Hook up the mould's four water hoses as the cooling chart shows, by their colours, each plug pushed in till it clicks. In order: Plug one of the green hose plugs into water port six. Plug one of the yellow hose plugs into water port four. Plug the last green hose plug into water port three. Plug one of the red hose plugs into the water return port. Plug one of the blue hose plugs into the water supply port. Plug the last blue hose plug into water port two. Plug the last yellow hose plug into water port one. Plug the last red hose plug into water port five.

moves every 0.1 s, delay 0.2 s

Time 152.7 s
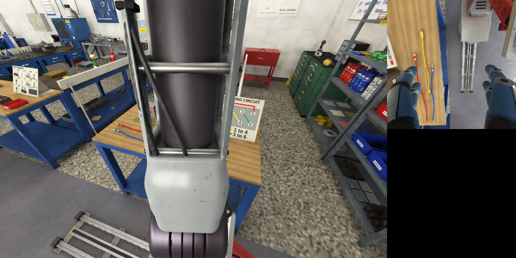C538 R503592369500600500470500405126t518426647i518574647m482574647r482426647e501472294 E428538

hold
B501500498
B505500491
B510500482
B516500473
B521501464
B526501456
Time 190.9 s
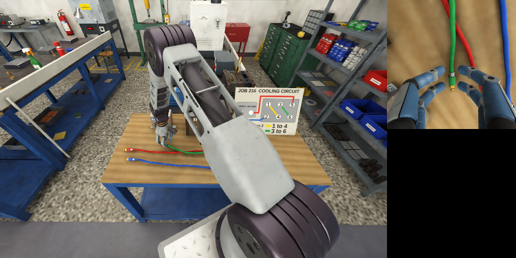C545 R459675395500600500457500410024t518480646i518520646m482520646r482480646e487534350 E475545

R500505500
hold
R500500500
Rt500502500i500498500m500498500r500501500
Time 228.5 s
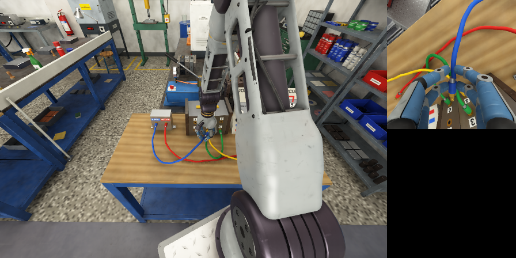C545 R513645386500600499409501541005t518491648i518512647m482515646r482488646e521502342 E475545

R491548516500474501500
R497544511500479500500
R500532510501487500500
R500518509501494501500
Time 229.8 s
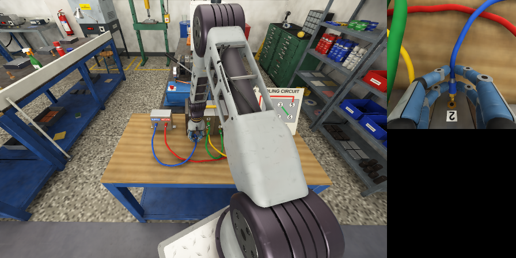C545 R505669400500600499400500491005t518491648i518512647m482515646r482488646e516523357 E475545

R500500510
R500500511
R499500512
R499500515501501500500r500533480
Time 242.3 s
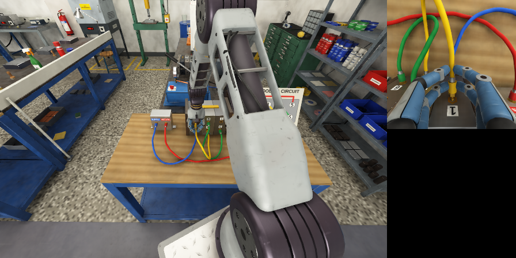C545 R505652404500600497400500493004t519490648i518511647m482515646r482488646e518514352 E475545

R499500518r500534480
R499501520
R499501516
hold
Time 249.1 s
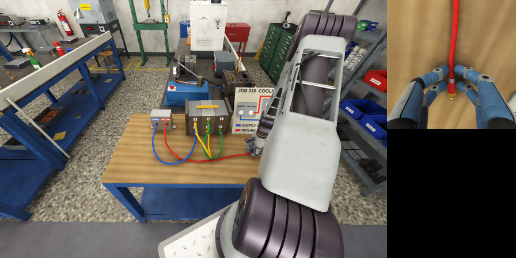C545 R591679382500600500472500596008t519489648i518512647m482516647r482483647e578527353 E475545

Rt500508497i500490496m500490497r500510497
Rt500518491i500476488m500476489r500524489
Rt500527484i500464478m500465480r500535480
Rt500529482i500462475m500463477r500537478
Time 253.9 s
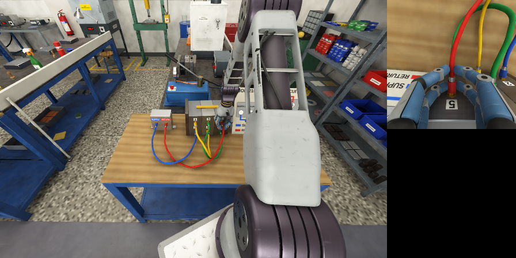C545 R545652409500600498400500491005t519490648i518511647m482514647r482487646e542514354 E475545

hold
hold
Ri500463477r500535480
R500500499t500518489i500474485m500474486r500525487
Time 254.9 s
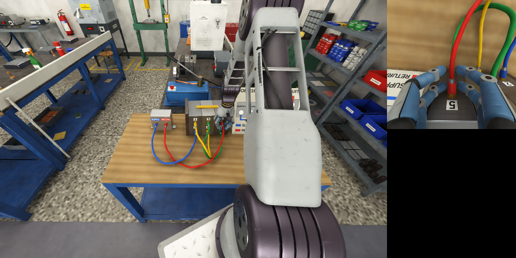C545 R545652409500600500400500491029t518477646i518522646m482523646r482477646e542513353 E475545

R501479490t500501500i500499500r500501500
R501469485
R500461478
R500457472
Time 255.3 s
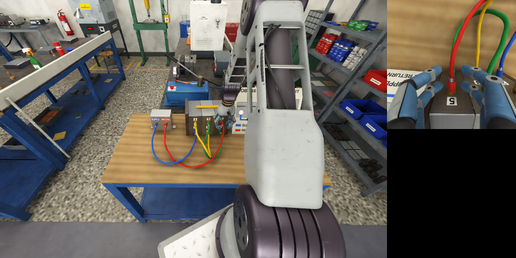C545 R545645406500600500400500491036t518474647i518526647m482526647r482474647e542505347 E475545

R501457466
R502459464
R502465467
R501472472
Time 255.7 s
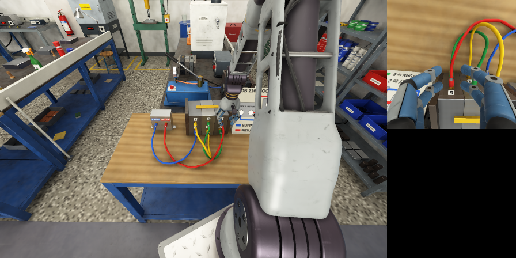C545 R545627393500600501400500491035t518474647i518526647m482526647r482474647e542490330 E475545

R500481481
R500488488
R500495495
hold
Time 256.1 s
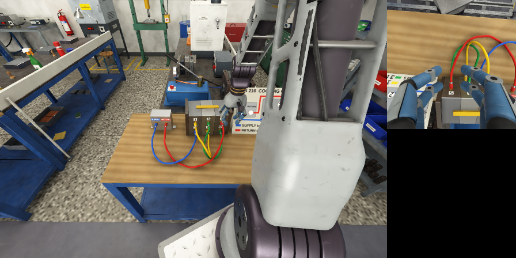C545 R546616382500600500400500491035t518474647i518526647m482526647r482474647e542482319 E475545

hold
hold
hold
hold
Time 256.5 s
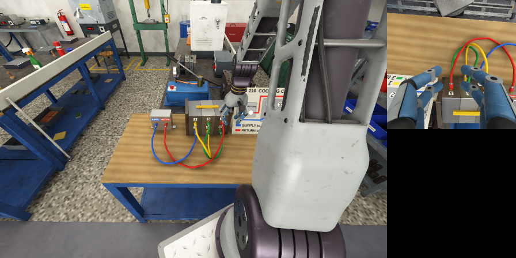C545 R546616381500600500400500491035t518474647i518526647m482526647r482474647e542482319 E475545

hold
hold
hold
hold
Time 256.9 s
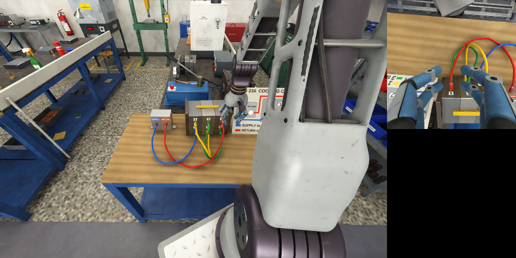C545 R546616381500600500400500491035t518474647i518526647m482526647r482474647e542482319 E475545

hold
hold
hold
hold
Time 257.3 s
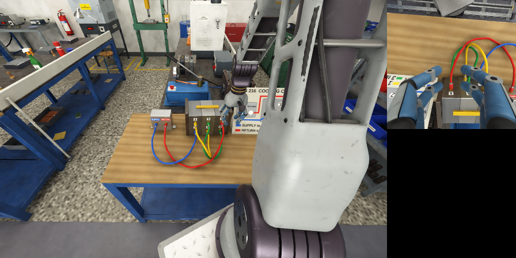C545 R546616381500600500400500491035t518474647i518526647m482526647r482474647e542482319 E475545

done
